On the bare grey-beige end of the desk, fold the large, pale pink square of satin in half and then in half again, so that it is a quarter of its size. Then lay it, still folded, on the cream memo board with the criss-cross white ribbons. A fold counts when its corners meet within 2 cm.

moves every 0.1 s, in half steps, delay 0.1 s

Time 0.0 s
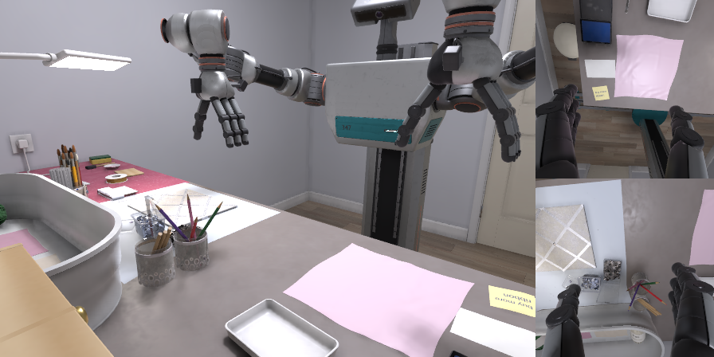C516 R465529447500600500574500433126t500425645i523574647m500574647r477574647e463483529 L566522376500600500426500567126t500576645i523426647m500426647r477426647e645476401

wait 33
Li500496498r500496498
Li500487494r500487494
Li500481490r500481490
Li500477486r500477486
Li500483488r500483488
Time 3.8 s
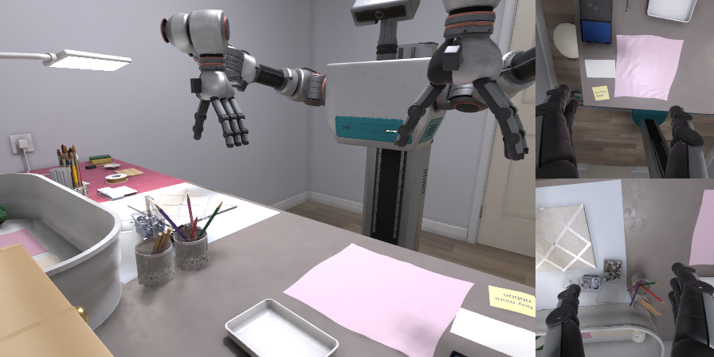C516 R465529447500600500574500433126t500425645i523574647m500574647r477574647e463483529 L566522376500600500426500567126t500576645i523411639m500426647r477411639e645476401

Li500490492r500490492
hold
hold
Li500498498r500498498
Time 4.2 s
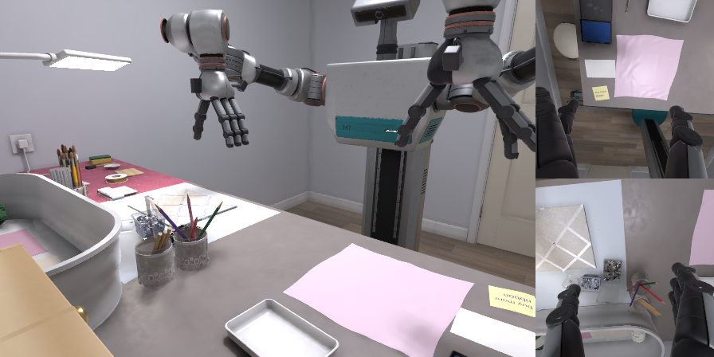C516 R465529447500600500574500433126t500425645i523574647m500574647r477574647e463483529 L566522376500600500426500567126t500576645i523399630m500426647r477399630e645476401

Ri500504499r500504499
Ri500512494r500512494
Ri500518490r500518490
Ri500517490r500517490
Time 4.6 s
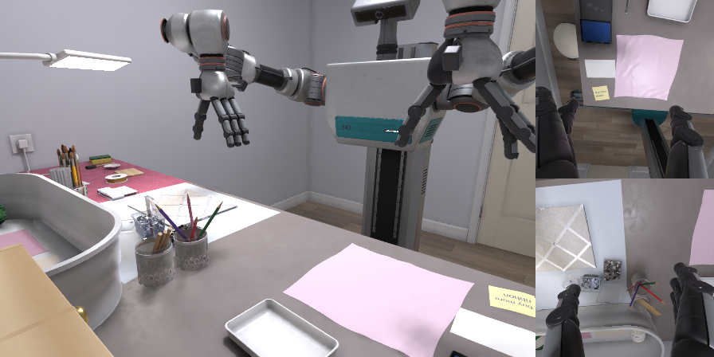C516 R465529447500600500574500433126t500425645i523581644m500574647r477581644e463483529 L566522376500600500426500567126t500576645i523399631m500426647r477399631e645476401

Ri500513491r500513491
Ri500511492r500511492
Ri500508493r500508493
Ri500506496r500506496
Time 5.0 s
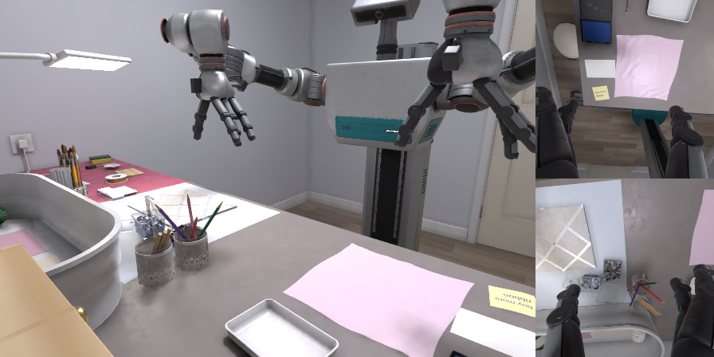C516 R465529447500600500574500433126t500424645i523598632m500574647r477598632e463483529 L566522376500600500426500567126t500576645i523399631m500426647r477399631e645476401

hold
B500506500
B500518500
B500534500
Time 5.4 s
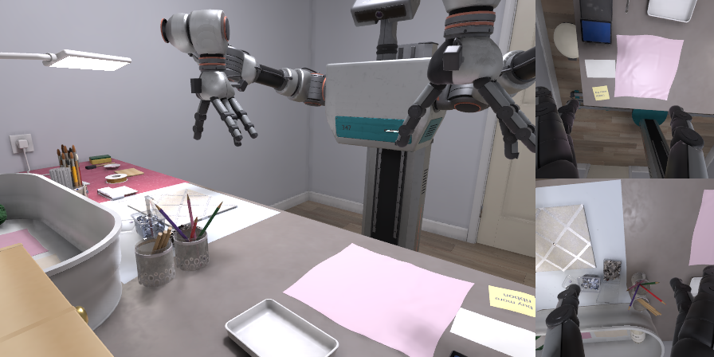C516 R466529446500600500574500433126t500424645i523602629m500574647r477602629e465483527 L567522376500600500426500567126t500576645i523399631m500426647r477399631e647476399

B500547500
B500554501
B500554501
B500548500
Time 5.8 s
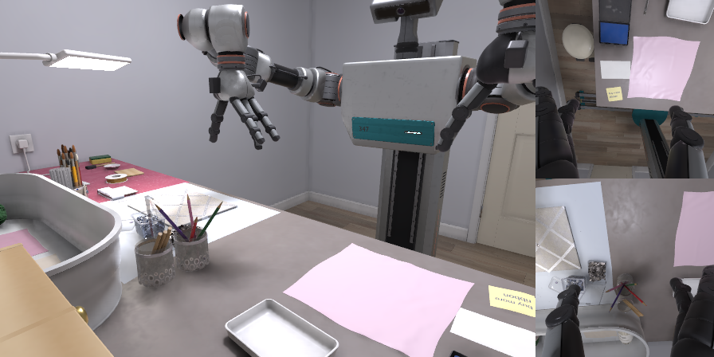C516 R483529431500600500575500433126t500424645i523602629m500574647r477602629e482483511 L584522361500600500425500567126t500576645i523399631m500426647r477399631e664476384

B501538500
B501523500
hold
hold
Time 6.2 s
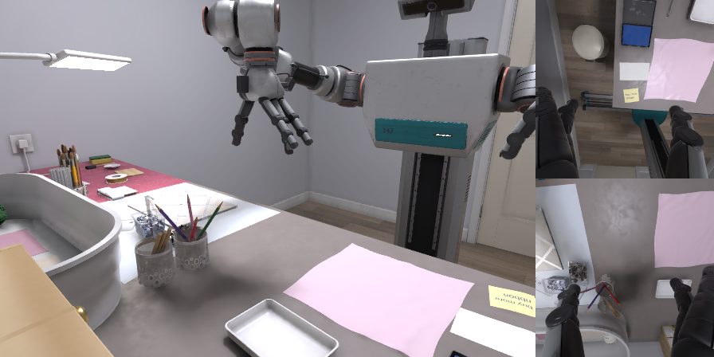C516 R494529421500600500575501433126t500424645i523602629m500574647r477602629e490483504 L595523351500600500426499567126t500576645i523399631m500426647r477399631e672476376

hold
hold
hold
hold
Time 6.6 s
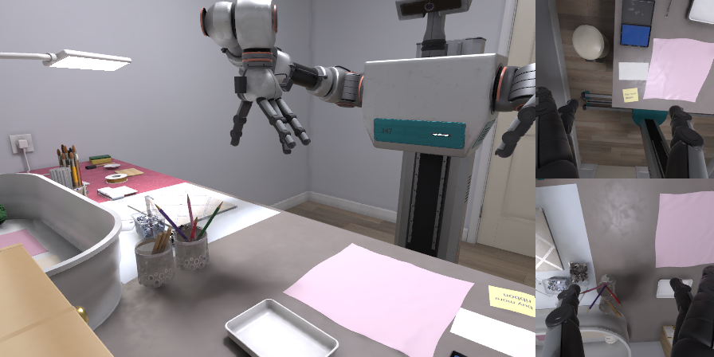C516 R492529422500600500574500433126t500424645i523602629m500574647r477602629e489483504 L593522352500600500426500567126t500576645i523399631m500426647r477399631e672476377

hold
hold
hold
hold
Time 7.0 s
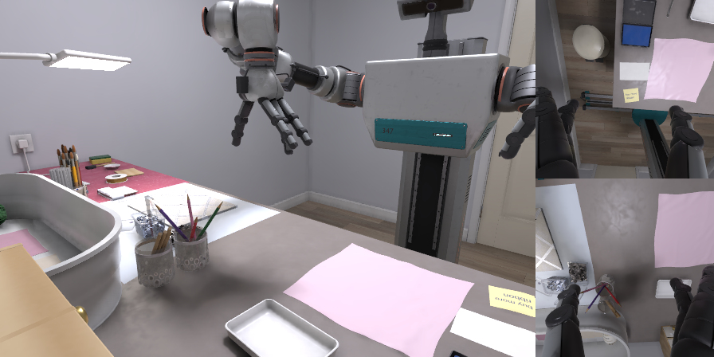C516 R492529422500600500575500433126t500424645i523602629m500574647r477602629e490483504 L593522352500600500426500567126t500576645i523399631m500426647r477399631e672476377

R519508497t500502500m500498500 L485510503t500498500i500498498m500502500r500498498
R542514494t500508500m500492500 L464518507t500492500m500508500
R558522490t500512500m500488500 L444526510498500501500t500488500m500512500
R572528489t500511500m500489500 L431534515t500489500m500511500
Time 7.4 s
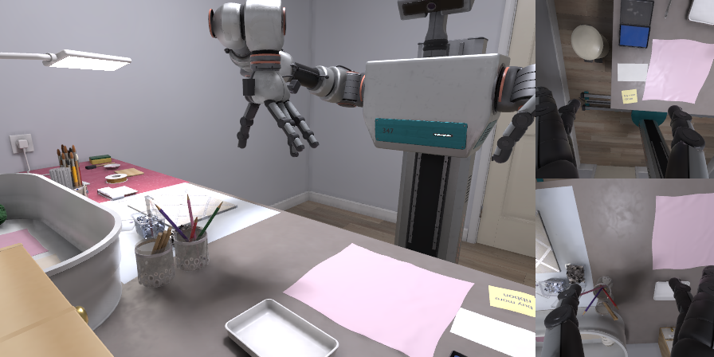C516 R498531421500600500574500433121t500430646i523602629m500568647r477602629e490484503 L588525353500600500425500567121t500570646i523400632m500432647r477400632e666477376

R583532488t500509499m500490499 L424538516498500501500t500491499m500511499
R589532486t500507499m500489499 L422540516t500493500m500511500
R589534486t500506500m500489500 L422540516498500504500t500494500m500511500
R587534486t500506500m500488500 L423542517t500494500m500512500
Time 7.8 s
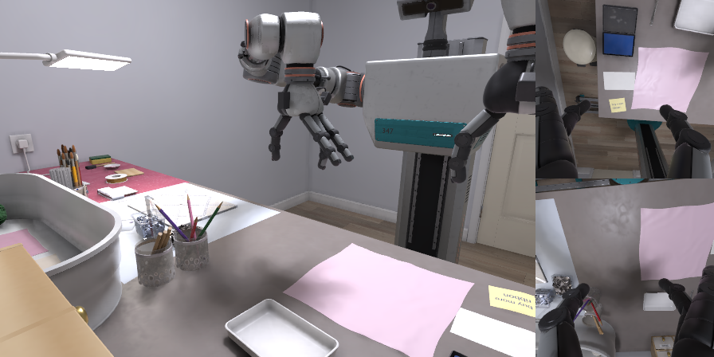C516 R517538418500600500574500433095t500441645i523602629m500554646r477602629e494487497 L571533356500600499426500567096t500560645i523400632m500446647r477400632e651480376

R587534486t500507500m500487500 L423544517t500493499m500512500
R587538486t500508500m500488500 L423546517497500502500t500492499m500512500
R585542487t500509500m500488500 L424550516t500492499m500512500e432516516
R583544488t500509500m500488500 L428552514498500504500t500491500m500512500e434522517
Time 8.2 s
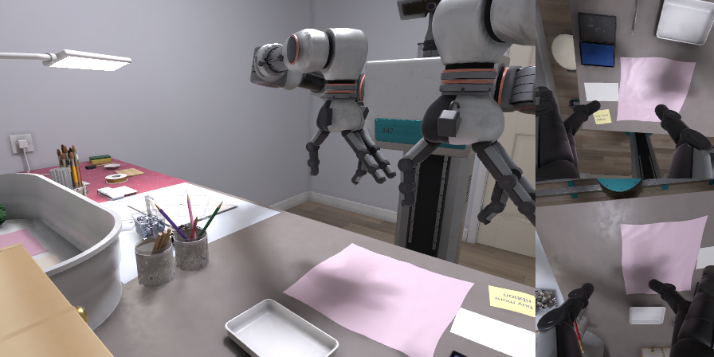C516 R536546415500600500574500433074t500448645i523602629m500539647r477602629e500490488 L554543360499600498426500567074t500552645i523400632m500460647r477400632e635484379

R582546489t500509500m500488500 L431554512t500491500m500512500
R579550489t500509500m500488500 L434560513t500490500m500512500
R573552488t500509500m500489500 L437560513497500502500t500491500m500512500
R567552489t500511500m500495500 L444558513t500488500m500505500
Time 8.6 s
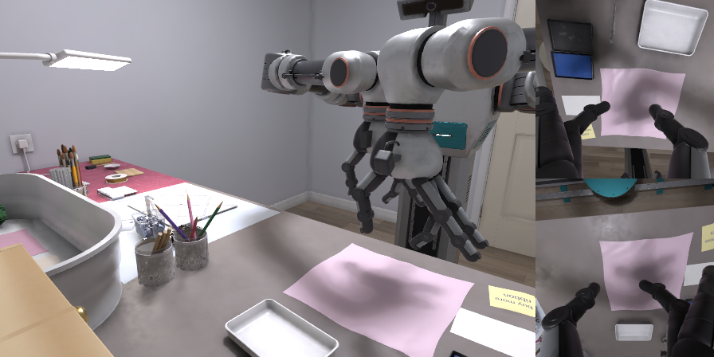C516 R554557413500600500574500433050t500457645i523602629m500525647r477602629e508495480 L539556363497600498426500567050t500542645i523400632m500475647r477400632e620492384

R557544491t500511500m500496500 L453550509t500488500m500505500
R546536494t500512500 L462542508t500488500
R536528496t500513500m500498500 L473532506t500488500m500502500
R525520498t500504499m500498499 L481522503t500497499m500505498
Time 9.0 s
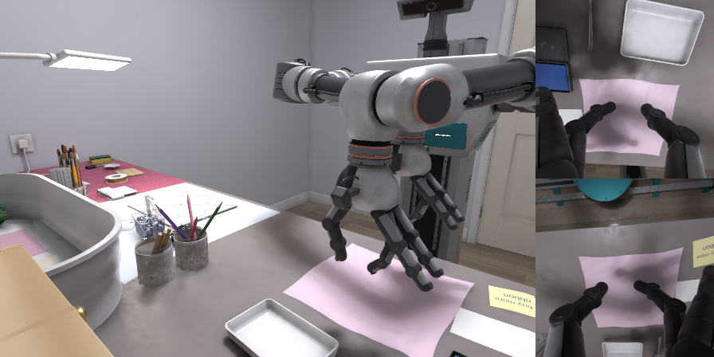C516 R566566411500600500574500433033t500469645i523602629m500520647r477602629e515500475 L530566366497600497426500567031t500529645i523400632m500481647r477400632e610499389

R512510499t500507498i500498502m500488496r500498502 L488510501t500490497i500500499m500517494r500500499
R504504499t500503499i500500499m500499500r500500499 Lt500496500i500497497m500499500r500497497
Rt500504499i500499500m500497499r500499500 L500500500
Rt500511497i500498502m500488496r500498502 Lt500500501i500496496m500496502r500496496
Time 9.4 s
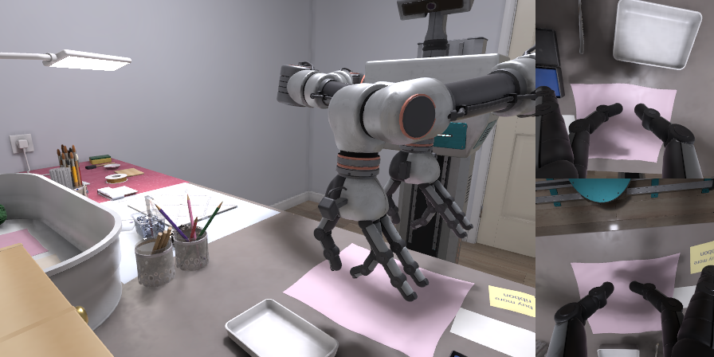C516 R568568410500600500574500433021t500476644i523601631m500514645r477601631e515501474 L527568366497600496426500567017t500522644i523402633m500487645r477402633e609500390

Rt500503501i500503497m500504502r500503497 Lt500499500i500496496m500496501r500496496
Rt500503500i500503497m500499500r500503497
Rt500498502i500504496m500510503r500504496 Li500496496r500496496
Ri500503498r500503498 Lt500499500
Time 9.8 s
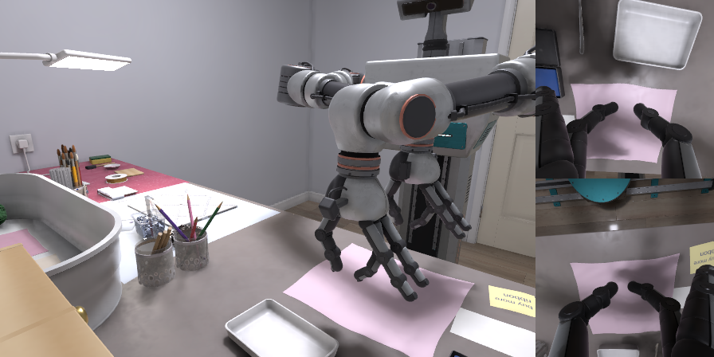C516 R568568410500600500575500433014t500481644i523599633m500513645r477599633e515501474 L527568366497600496426500567022t500522644i523402633m500482646r477402633e609500390

Ri500502498r500502498
Ri500504496r500504496 L500502500t500500501i500496496m500498500r500496496
R500512500 L500512500
R498526501i500502498r500502498 L502526499t500501500
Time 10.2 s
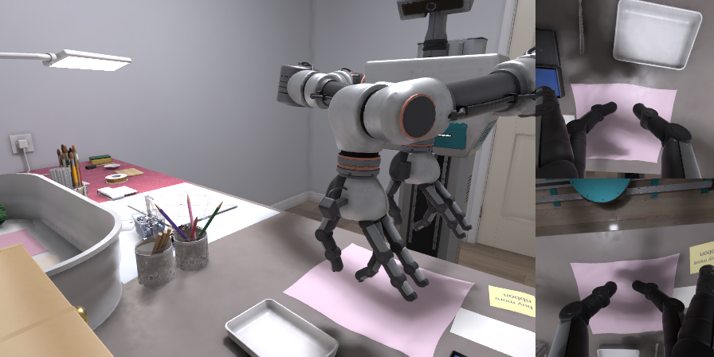C516 R568568410500600500575500433022t500479645i523601630m500519647r477601630e515501474 L527568366497600496426500567023t500521645i523402633m500480646r477402633e609501390

R498542501 L502544499
R498554501 L503556501498500501500i500496496r500496496
R498558501 L501558502
R499556503 L502556499
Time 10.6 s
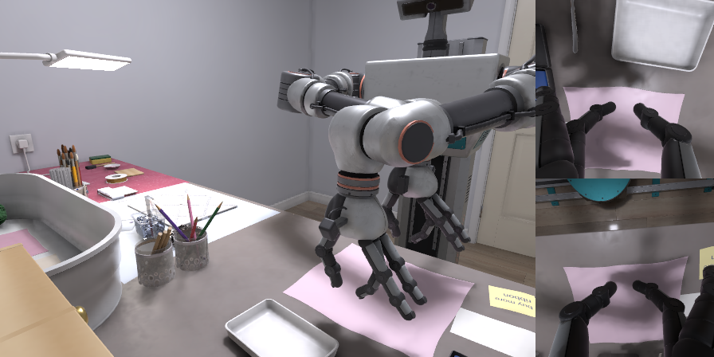C516 R568578411500600500575500433022t500479645i523602629m500519647r477602629e516507474 L528579366496600496426500567025t500522645i523402633m500480646r477402633e609507390

R501548502 L500548500
R500538500 L501538502i500496496r500496496
R500526500 L501528502
R500518500 L500518500
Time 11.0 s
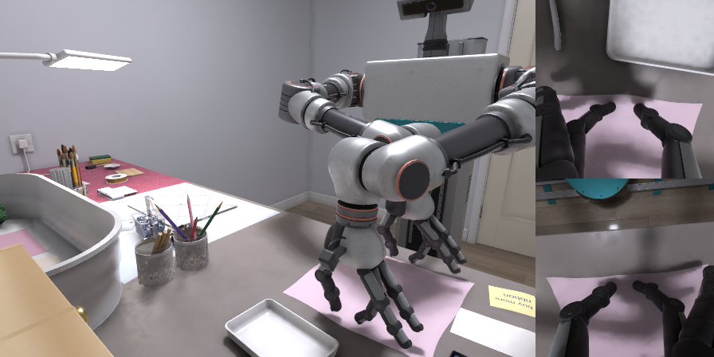C516 R568588411500600500575500433022t500479645i523602629m500519647r477602629e517512474 L528588366496600496426500567025t500522645i523402634m500480646r477403634e608512391

R498510501
L500506500i500495495r500495495
Lt500497500i500496496m500505499r500496496
Rt500499500 Lt500494498i500499499m500510497r500499499
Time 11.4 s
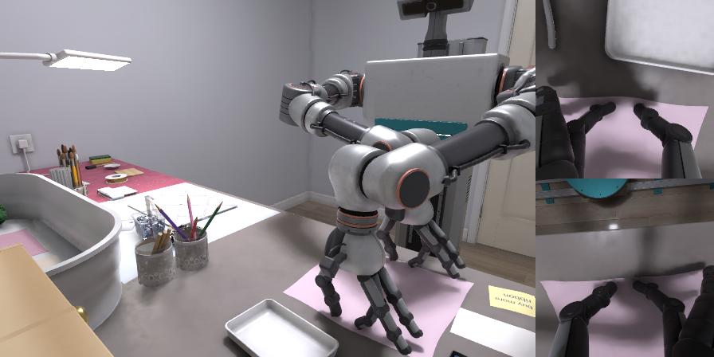C516 R568589411500600500575500433021t500480645i523602629m500519647r477602629e517513474 L528589366496600496426500567024t500522644i523403634m500480646r477403634e608512391

L499502498t500493498i500503502m500511497r500502502
Lt500493498i500504503m500509497r500504503
Lt500494499i500504503r500505503
Li500502501m500504499r500504503
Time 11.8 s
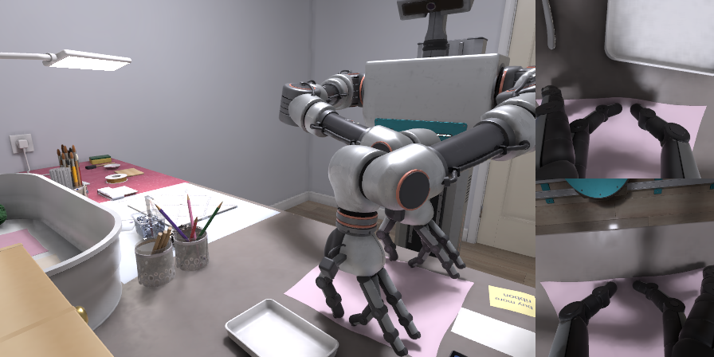C516 R568589411500600500575500433022t500480645i523602629m500519646r477602629e517513474 L528590366496600496426500567007t500515643i523409639m500491643r477406637e608512391

Lt500496500i500501500m500503500r500506504
Lt500499500i500497498m500501501r500503502
L500500500t500505501i500492494m500493502r500496497
Lt500511502i500486490m500486503r500488491
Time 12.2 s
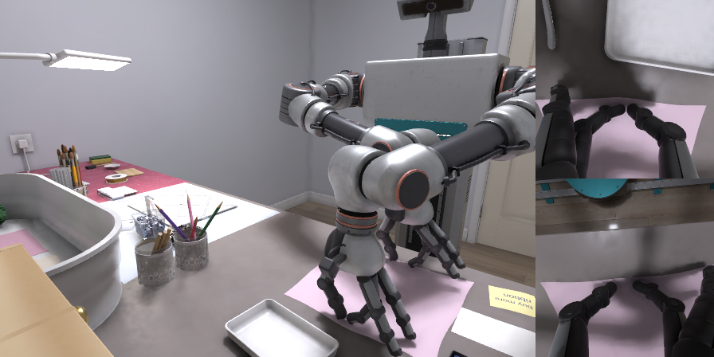C516 R568589411500600500575500433022t500480645i523602629m500519646r477602629e516513474 L528590366496600496426500567001t500512643i523412641m500493643r477412640e608512391

Rt500499501 Lt500512502i500490492m500485503r500487490
Li500492493r500492493
Rt500498501 Lt500507501i500495496r500496496
Lt500505501m500497501r500498498
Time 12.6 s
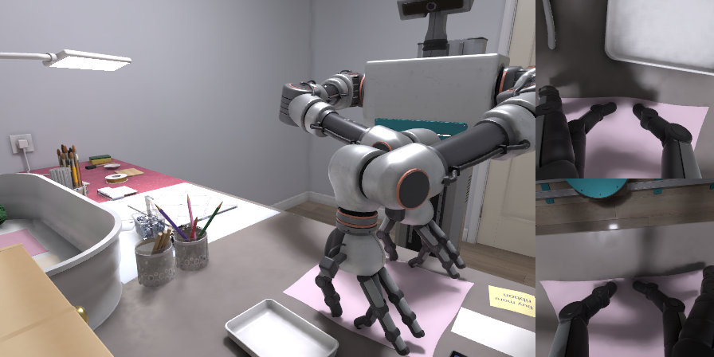C516 R568589411500600500575500433022t500480645i523602629m500519646r477602629e517513474 L528589366496600496426500567026t500522644i523405635m500479646r477399631e608512391

Lt500505501m500497501
Li500496496
Li500496496
hold
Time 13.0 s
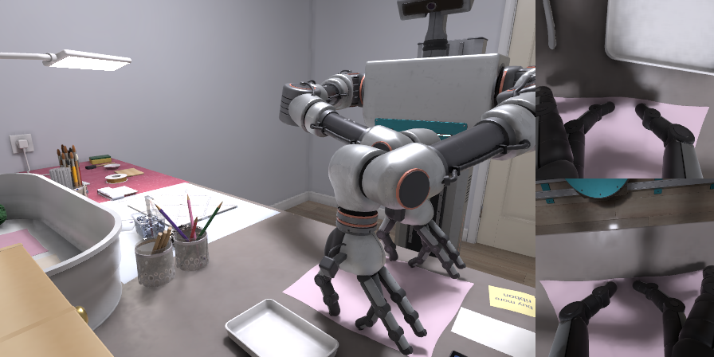C516 R568589411500600500575500433022t500480645i523602629m500519646r477602629e517513474 L528589366496600496426500567029t500525644i523401632m500478646r477397629e608512391

Lt500503501i500498498
Lm500497501
Rt500502500m500498500 Lt500500501i500496496m500501501
Rt500505500m500495500 Lt500496500m500504500
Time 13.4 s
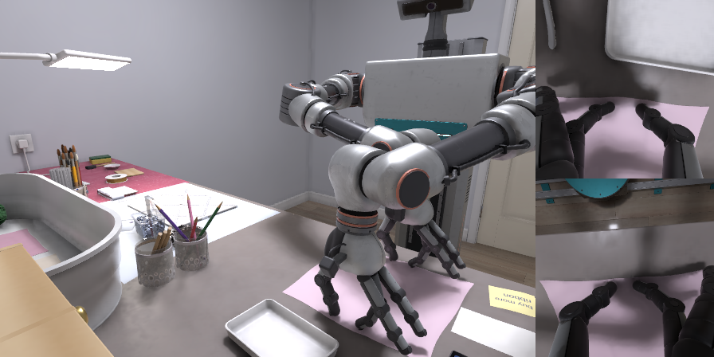C516 R568589411500600500575500433022t500480645i523602629m500519646r477602629e517513474 L528589366496600496426500567029t500525645i523403634m500478646r477397629e608512391

Lm500505500
Rt500505500m500495500 Lt500495500m500505500
Rt500504500m500495500 Lt500495500m500505500
Rt500504500m500495500 Lt500495500m500505500
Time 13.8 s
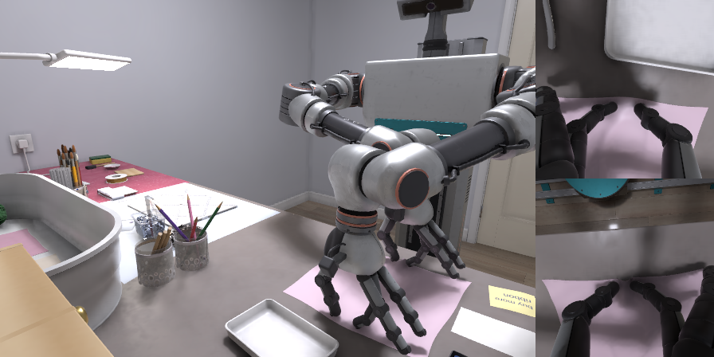C516 R568589411500600500575500433012t500484645i523602629m500514646r477602629e516513474 L528589366496600496426500567021t500521645i523402633m500483647r477397629e608512391

Rt500504500m500495500 Lt500495500m500505500
Rt500504500m500495500 Lt500495500m500505500
Rt500504500m500495500 Lt500495500m500505500
Rt500504500m500496500 Lt500495500m500505500
